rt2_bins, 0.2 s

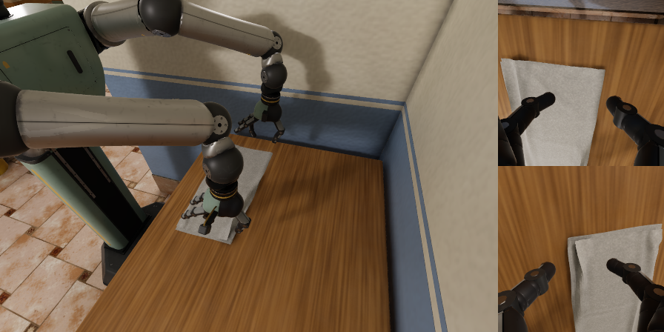R 612 -113 92, -13 -1 -99, -99 0 13, 59, tips 0 -39 145, 23 102 129, 0 37 146, -23 102 129. L 609 261 91, -13 -2 -99, 99 -1 -13, 59, tips 0 39 145, 23 -103 129, 0 -37 147, -23 -101 131. Camera 809 -389 641, -27 64 -72, 94 33 -6

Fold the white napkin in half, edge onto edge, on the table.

0 100 128 142 129 128 128 134 128 128 128 128 128 128 128 128 128 128 128 128 101 128 143 119 128 129 134 128 128 128 128 128 128 128 128 128 128 128 128
